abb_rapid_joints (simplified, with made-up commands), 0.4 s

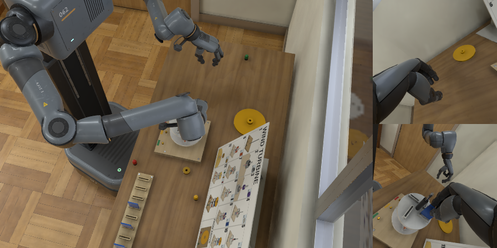R joints 58 39 -58 84 110 -71 -69, 538 -8 199, -5 12 -99, -38 92 13, 0, tips 16 41 123, 24 56 124, 6 55 124, -14 43 56. L joints -13 40 -28 132 -8 -83 68, 434 261 155, 3 1 -100, -89 -46 -3, 28, tips 16 -24 124, 26 -69 124, 6 -69 124, -13 -40 66. Torso joints 757. Base. Camera 904 -566 1337, -29 40 -87, 84 55 -2
T_ROB_R: MoveAbsJ [58.2,38.8,-57.7,83.8,109.7,-70.8,-68.6], v10, fine, tool0;
T_ROB_R: g_MoveTo 0.0;
T_ROB_R: Set_thumb [16.3,41.0,123.1];
T_ROB_R: Set_index [24.3,55.6,124.4];
T_ROB_R: Set_middle [5.6,54.6,124.3];
T_ROB_R: Set_ring [-13.6,42.8,56.3];
T_ROB_L: MoveAbsJ [-12.7,40.0,-28.0,131.5,-8.3,-82.6,68.3], v10, fine, tool0;
T_ROB_L: g_MoveTo 28.3;
T_ROB_L: Set_thumb [16.3,-24.4,123.6];
T_ROB_L: Set_index [25.6,-69.4,124.2];
T_ROB_L: Set_middle [5.6,-69.1,124.5];
T_ROB_L: Set_ring [-13.1,-40.0,66.5];
Set_torso [756.9];
Set_base [0.0,0.0,0.0];

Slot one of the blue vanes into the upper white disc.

T_ROB_R: MoveAbsJ [57.9,37.8,-57.9,82.3,109.5,-70.8,-69.4], v20, fine, tool0;
T_ROB_R: Set_thumb [22.1,73.1,107.1];
T_ROB_R: Set_index [23.3,38.7,117.3];
T_ROB_R: Set_middle [5.6,38.5,115.4];
T_ROB_R: Set_ring [-13.5,43.0,56.3];
T_ROB_L: g_MoveTo 28.5;
T_ROB_L: Set_thumb [16.4,-25.1,123.7];
T_ROB_L: Set_index [25.8,-70.1,124.2];
T_ROB_L: Set_middle [5.6,-69.0,124.5];
T_ROB_L: Set_ring [-13.2,-40.0,66.3];
